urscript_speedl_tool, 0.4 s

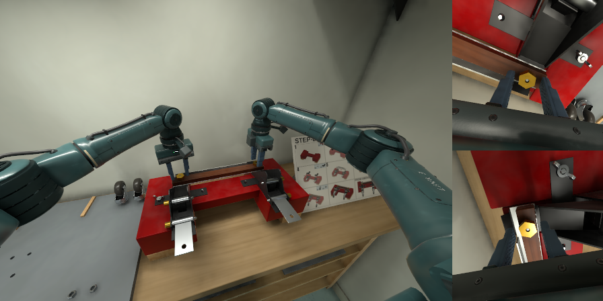R 122 346 499, 0 100 0, 33 1 -95, 40. L -165 348 416, 0 100 0, -89 0 -46, 40. Base. Head -15 31. Camera 521, 0 52 86, 100 0 0

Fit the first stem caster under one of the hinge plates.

speedl(in_tool([-0.116, 0.033, -0.102, 0.10, -0.11, -0.59]), a=5) # right
rq_move(162) # right
speedl(in_tool([-0.043, 0.069, -0.056, 0.05, 0.01, -0.63]), a=5) # left
rq_move(162) # left
set_base([0.000, 0.000, 0.000])
set_head([0.00, 0.00])
